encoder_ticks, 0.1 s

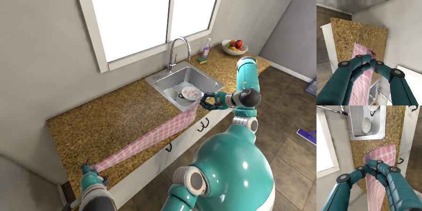R joints 169 58 -56 130 116 -110 -68, 295 -75 1179, 72 0 -70, -70 0 -72, 0, tips 0 -6 146, 12 4 146, -12 4 147. L joints 147 139 -59 109 -71 101 8, 318 523 1180, 72 -1 -70, 70 -1 72, 0, tips 0 9 145, 12 -3 146, -12 -2 146. Torso joints 356. Camera 60 464 1722, 49 -45 -74, -64 -77 5
3966,2713,1408,3532,3371,795,1276,0,0,-6,146,12,4,146,-12,4,147,3725,3634,1373,3289,1246,3202,2140,0,0,9,145,12,-3,146,-12,-2,146,356

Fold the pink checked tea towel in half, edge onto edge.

3962,2715,1407,3532,3367,796,1273,0,0,23,127,12,-18,134,-12,-21,133,3715,3585,1331,3271,1213,3154,2152,0,0,-19,128,12,17,134,-12,20,133,356
